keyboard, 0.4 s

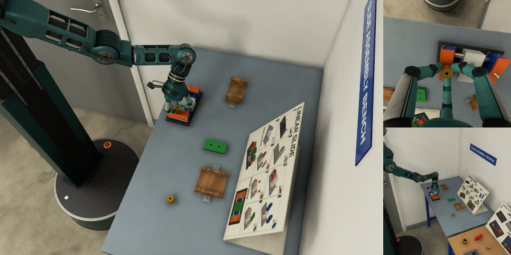R -121 1055 770, -1 100 -1, 65 1 76, 20, tips 0 -19 151, 15 9 151, -16 9 151. Base. Camera 1128, -5 84 54, 100 6 0

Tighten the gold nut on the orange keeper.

> d1 q2 x15 thumb 0 -4 2 index 5 3 3 middle -5 3 3
